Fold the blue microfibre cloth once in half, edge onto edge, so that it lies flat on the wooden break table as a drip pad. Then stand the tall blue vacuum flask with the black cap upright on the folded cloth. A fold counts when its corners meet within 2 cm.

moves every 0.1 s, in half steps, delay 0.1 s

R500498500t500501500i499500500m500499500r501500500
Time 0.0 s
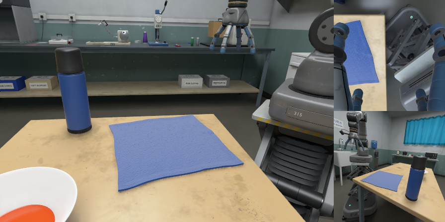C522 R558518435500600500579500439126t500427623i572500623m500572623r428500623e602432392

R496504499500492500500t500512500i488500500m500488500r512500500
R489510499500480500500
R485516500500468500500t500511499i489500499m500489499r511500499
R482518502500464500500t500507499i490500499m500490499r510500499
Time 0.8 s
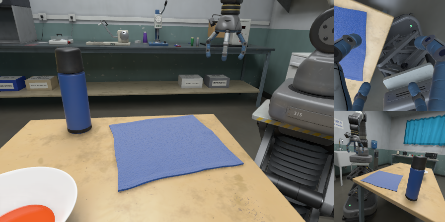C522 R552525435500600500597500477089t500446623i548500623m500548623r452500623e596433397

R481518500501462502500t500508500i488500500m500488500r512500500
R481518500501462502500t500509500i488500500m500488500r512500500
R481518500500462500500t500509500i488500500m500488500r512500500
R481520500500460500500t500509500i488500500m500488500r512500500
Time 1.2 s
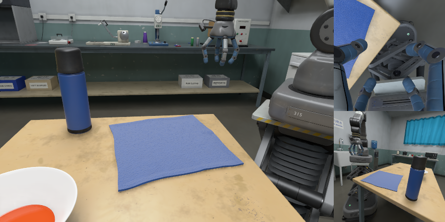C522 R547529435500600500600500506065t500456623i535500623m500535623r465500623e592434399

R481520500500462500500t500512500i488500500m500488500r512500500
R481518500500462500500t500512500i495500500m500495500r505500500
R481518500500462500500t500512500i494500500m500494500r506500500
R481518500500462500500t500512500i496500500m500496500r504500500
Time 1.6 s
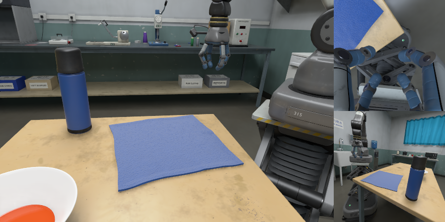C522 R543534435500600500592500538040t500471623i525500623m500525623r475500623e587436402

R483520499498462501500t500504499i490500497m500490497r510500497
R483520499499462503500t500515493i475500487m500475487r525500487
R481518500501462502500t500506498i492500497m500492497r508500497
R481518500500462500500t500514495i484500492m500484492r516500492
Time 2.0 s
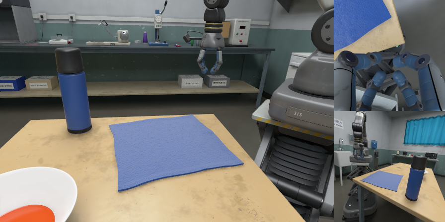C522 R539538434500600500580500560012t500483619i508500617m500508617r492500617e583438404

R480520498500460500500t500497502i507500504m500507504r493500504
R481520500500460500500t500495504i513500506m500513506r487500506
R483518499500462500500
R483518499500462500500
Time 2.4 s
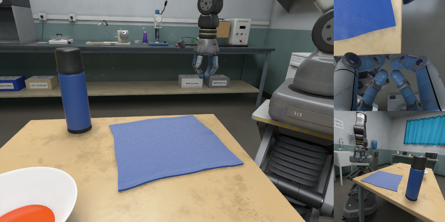C522 R535543434500600500556500583027t500479623i519500623m500519623r481500623e578441406

R483520499501462502500m500504501
R485522500501462502500
R487522500500462500500
R487524500500462500500
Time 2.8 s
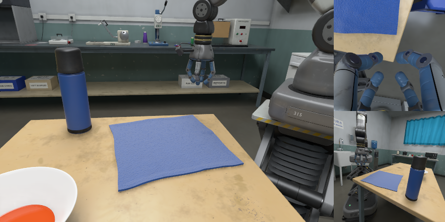C522 R532547434500600500533500594029t500479624i521500623m500521623r479500623e574444408

R489524499500462500500
R489524499500462500500
R489524499500462500500
R489524499500462500500
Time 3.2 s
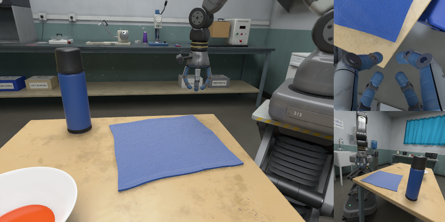C522 R529554434501600500501500600030t500479624i521500623m500522623r479500623e570447410

R489526499500462500500
R489526499501462502500
R492522500501466502500
R494516500500472500500
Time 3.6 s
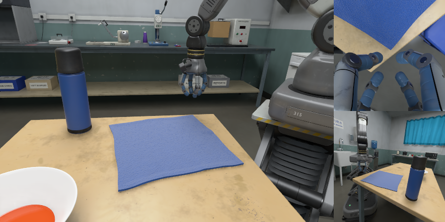C522 R527559434500600500478500597030t500479624i521500623m500522623r479500623e566451411

R496510499500482500500
R499504498500492500500
hold
hold
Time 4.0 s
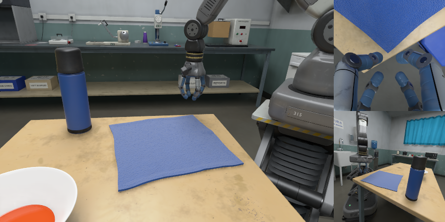C522 R526560434500600500469500595030t500479624i521500623m500522623r479500623e565452412

hold
hold
R501496502
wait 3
R502516499
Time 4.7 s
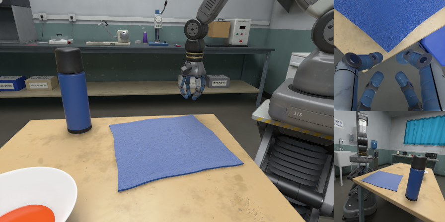C522 R526560434500600500469500595030t500479624i521500623m500522623r479500623e565452412

R505546503
R506568505
R503578503
R503562501
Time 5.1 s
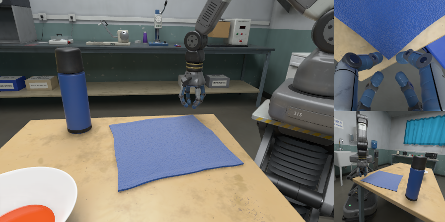C522 R527575435501600500469500595030t500479624i521500623m500522623r479500623e559460416

R503538501
R502520499
R502512499
R500508500
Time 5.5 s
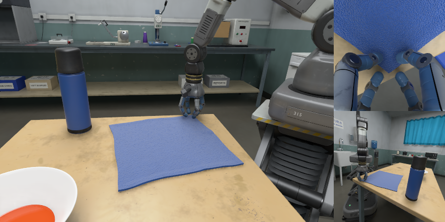C522 R527580435500600500469500595029t500479624i521500623m500522623r479500623e557464417

R500506500
R500506500
Rt500499500
hold
hold
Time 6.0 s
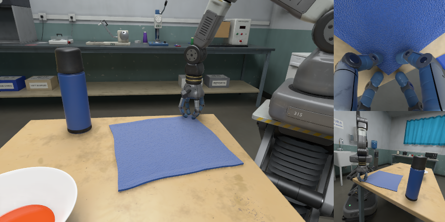C522 R527580435500600500469500595029t500479622i521500622m500522623r479500623e557464417

Ri501500500
Rt500498500
Ri502500501
hold
Rm500499500r502500500
R502506499t500503501i497500501m500495500r505500500
hold
Rt500503501i496500501m500495500r506500500
Rt500504501i496500501m500495500r506500500
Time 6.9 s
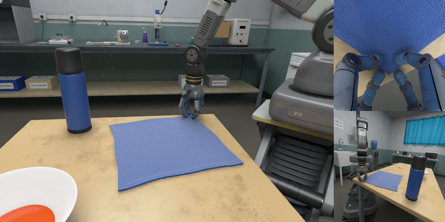C522 R527580435500600500469500595023t500481623i519500623m500517623r483500624e557464417

Rt500504500i495500500m500495500r506500500
Rt500505500i495500500m500495500r506500500
Rt500505500i495500500m500494500r506500500
Rt500505500i496500500m500494499r507500499
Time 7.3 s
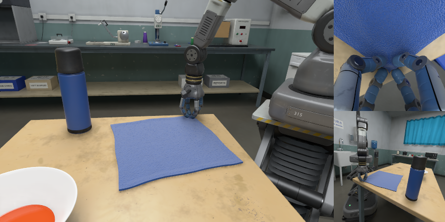C522 R527580435500600500469500595013t500486623i514500623m500513624r488500624e557464417

Rt500504500i496500500m500494499r507500499
Rt500499500i496500500m500493499r508500499
Ri501500500r509500501
Ri501500500m500493499r509500500
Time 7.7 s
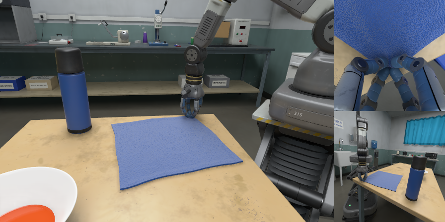C522 R527580435500600500469500595008t500487623i513500623m500509624r493500626e557464417

Rm500491501r506500499
Rr501500497
R498510501t500501500i498500499m500491499r503500497
Rt500514493i479500488m500477481r529500483
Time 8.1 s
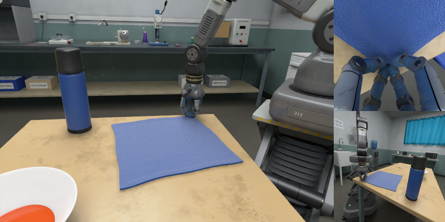C522 R527580435500600501469499595002t500486623i514500623m500502626r491500627e557464417

Rt500526482i465500472m500465461r546500463
Rt500531474i460500460m500461446r553500446
Rt500525478i463500462m500462452r553500444
Rt500521481i464500463m500462453
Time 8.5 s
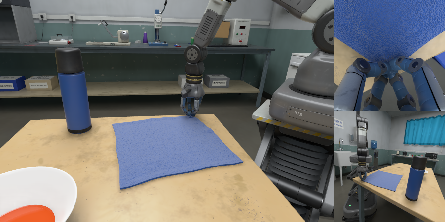C522 R527580435500600501469499595000t500496618i508500621m500500623r494500627e557464417

Rm500461453
Rm500461452r552500443
Ri466500465
hold
Rt500495505i501500503m500499501r507500497
Rm500498501
Rt500496505i500500503
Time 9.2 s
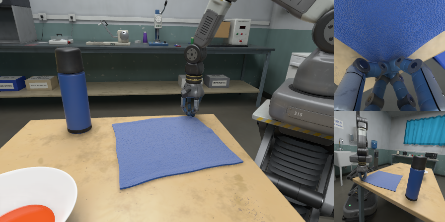C522 R527579435500600501469499595000t500493621i509500623m500502625r493500628e557464417

Rt500500502i496500500m500496499
R500500500500500500500t500503501i495500500
Rt500504500i494500499
Rt500505500i492500501m500497499r508500497
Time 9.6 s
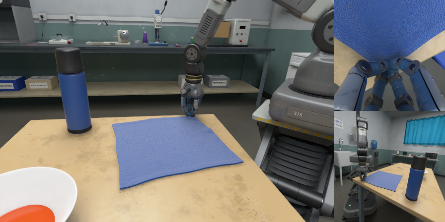C522 R527579435500600501469499595000t500494623i508500625m500504627r491500629e557464417

R500500500t500505500i491500501
Rt500506500i490500500
Rt500508497i487500495m500489495r513500494
Rt500519487i467500479m500466479r536500478
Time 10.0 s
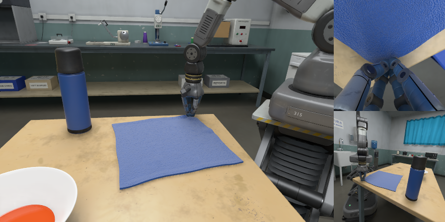C522 R527579435500600501469499595000t500495625i506500628m500506628r493500628e557464417

Rt500530474i451500457m500451456r551500455
Rt500535466i447500442m500446441r554500441
Rt500534467
Ri448500443
Rt500533469
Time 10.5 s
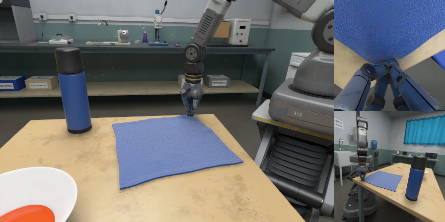C522 R526579435499600501469499595000t500497624i505500627m500505627r495500627e557464417

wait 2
R502484499
R504462499
R511448488
R519444475
R514460479
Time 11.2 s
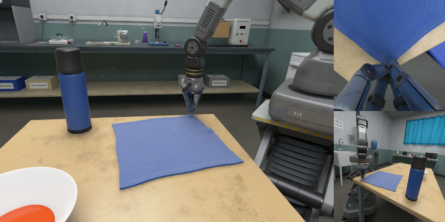C522 R529570433500600501469499595000t500497624i505500627m500505627r495500627e562456413

R505482490
Rt500500499i496500497m500496497r505500497
Ri498500496m500498496r502500496
Rt500502499i495500495m500496495r505500495
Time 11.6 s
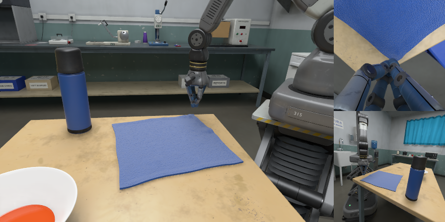C522 R529567431500600501469499595000t500495624i507500628m500507628r493500628e563454412

Rt500516490i475500480m500475480r525500480
Rt500517489i473500479m500474479r527500479
Rt500510493i482500488m500483488r518500488
Rt500507495i486500491m500487491r514500491
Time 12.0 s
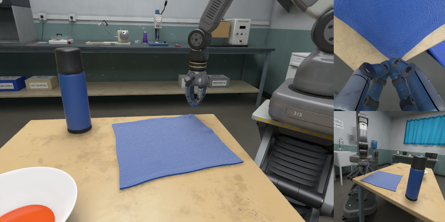C522 R529568431500600501469499595000t500497623i507500625m500506624r493500625e563454412

R501496504t500499498i494500495m500495495r506500495
R500494506t500487500i508500498m500509498r492500498
R497490509t500480500i517500499m500517499r483500499
R497490511m500517500
R498490513m500512501
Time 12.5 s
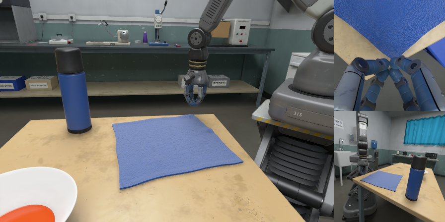C522 R529566433500600501469499595025t500480622i518500624m500518623r481500624e563454413

R498488513
R497490511t500499500r498500499
R498494507i500500499r500500499
Rt500501501
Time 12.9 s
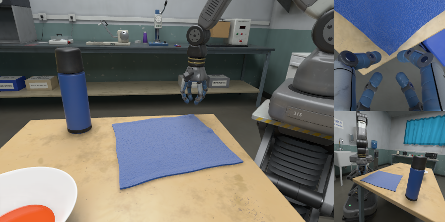C522 R528565435500600501469499595034t500476622i524500624m500523623r476500624e564454414

hold
Ri499500500r501500500
hold
R500498500500490500500
R500498500500452500500
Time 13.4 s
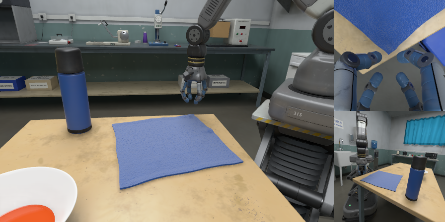C522 R528564436500600501462499593033t500477623i523500623m500523623r477500623e564454414

R502498499500414500500
R502498499500398500500
R500498500500396500500
R500498500500396500500
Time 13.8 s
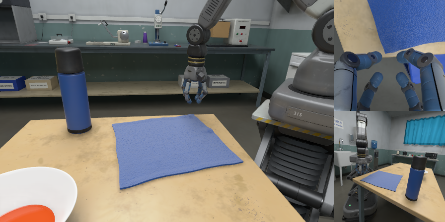C522 R528564436499600501414499550033t500477623i523500623m500523623r477500623e564453414

R500498500500396500500
R500498500500396500500
R502498499500406500500
R502498499500444500500
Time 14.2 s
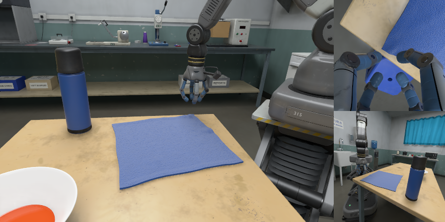C522 R528564436499600500402499478033t500477623i523500623m500523623r477500623e564453414

R500498500500480500500
hold
hold
R502504499
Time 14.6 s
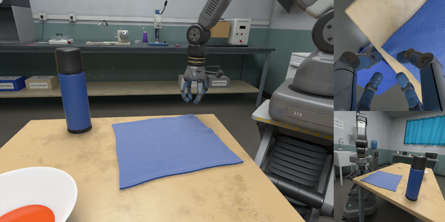C522 R528564436499600500405499469033t500477623i523500623m500523623r477500623e564453414

R499526498
R498548494
R496560495
R499558496
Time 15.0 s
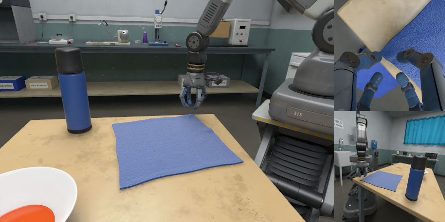C522 R527575435499600500405499470033t500477623i523500623m500523623r477500623e560459416

R501542497
R500524500
R500512500
R502506499
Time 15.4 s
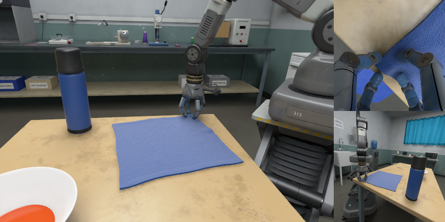C522 R527580435499600500405499470032t500477623i522500623m500523623r477500623e557464418

R503506501
hold
hold
Rt500505500i496500500m500496500r505500500
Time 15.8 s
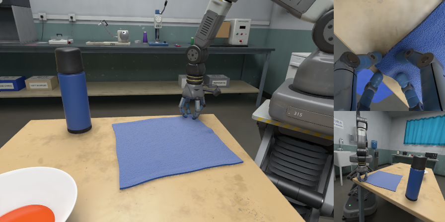C522 R527580435498600500405498469032t500477623i522500623m500523623r477500623e557464418

hold
Rt500505500r505500500
R502504499t500505500i496500501m500496501r505500500
Rt500505500r505500500
Rt500505500i496500501m500496501r505500500
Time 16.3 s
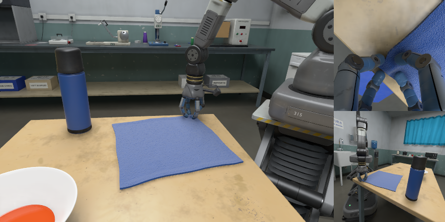C522 R527580435498600500405498469021t500484623i518500623m500518623r484500623e557464418

Rt500505500i495500500m500495500r506500500
Rt500505500i495500500m500495500r506500500
Rt500506500i495500500m500495500r506500500
Rt500506499i495500500m500495500r507500499
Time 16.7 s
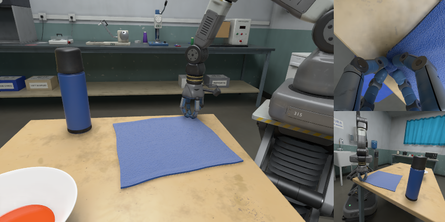C522 R527580435498600500405498469012t500489624i514500623m500514623r488500624e557464418

Rt500507499i499500500m500495500r507500499
Rt500507499m500499500r508500499
Rt500502498i500500499r510500500
Rt500505497i497500499m500496498r510500499
